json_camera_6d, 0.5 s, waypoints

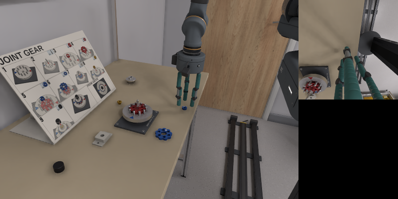R 147 6 850, -2 87 50, 92 -18 36, 44. Base. Camera 464, 2 -87 -50
{"arm": {"position": [0.147, 0.006, 0.850], "rotation": [-0.402, -0.463, 0.790, 0.915, -0.182, 0.359], "gripper": 0.044}, "base": [0.000, 0.000, 0.000]}

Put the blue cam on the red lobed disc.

{"arm": {"position": [0.147, 0.026, 0.865], "rotation": [-0.348, -0.471, 0.810, 0.937, -0.156, 0.312], "gripper": 0.034}, "base": [0.000, 0.000, 0.000]}
